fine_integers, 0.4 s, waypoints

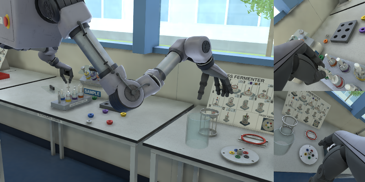R 551 -419 1104, 0 0 -100, 100 -9 0, 96, tips 15 -12 123, 26 105 124, 5 106 125, -16 106 122, -40 102 103. L 431 624 954, 11 -4 -99, -96 25 -12, 2, tips 15 -36 124, 21 -57 127, 5 -49 123, -12 -43 56, -28 -40 51. Base. Camera -370 -1117 1425, 60 76 -27, 79 -61 3
55058,-41936,110366,-23155,-21206,6,9600,1504,-1205,12306,2592,10548,12442,500,10626,12529,-1611,10625,12172,-3973,10206,10316,43148,62436,95396,-18741,24372,-1595,203,1549,-3601,12433,2124,-5669,12657,500,-4938,12273,-1180,-4313,5557,-2769,-3994,5106,0,0,0

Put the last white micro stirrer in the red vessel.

55062,-41867,110402,-23093,-21249,11,9600,1500,-1193,12310,2591,10539,12445,500,10616,12531,-1610,10615,12175,-3972,10200,10320,43200,62349,91334,-18688,24560,-1740,0,1822,-4799,12038,2028,-4411,12180,500,-4916,12267,-1159,-4221,5641,-2746,-4001,5099,-50,-27,-3
